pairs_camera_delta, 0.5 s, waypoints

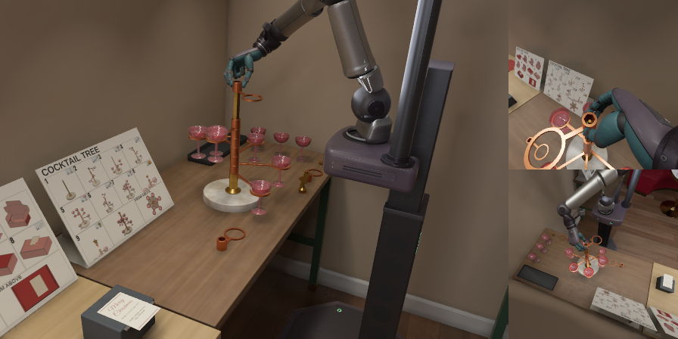R -57 -288 1486, -14 98 -13, -98 -13 14, 23, tips 16 26 124, 24 63 126, 6 64 124, -10 43 55, -22 42 51. Base. Camera 775, 6 -91 -41

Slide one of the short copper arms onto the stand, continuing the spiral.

position x=-1 y=+32 z=+14 rotation rx=-0.1 ry=+0.0 rz=-0.1 grip=-15 thumb thumb_x=+5 thumb_y=+31 thumb_z=-11 index index_x=-4 index_y=-22 index_z=-9 middle middle_x=-1 middle_y=-10 middle_z=-4 ring ring_x=+0 ring_y=+0 ring_z=+0 little little_x=+0 little_y=+0 little_z=+0 | base forward=+0 left=+0 turn_left=+0.0
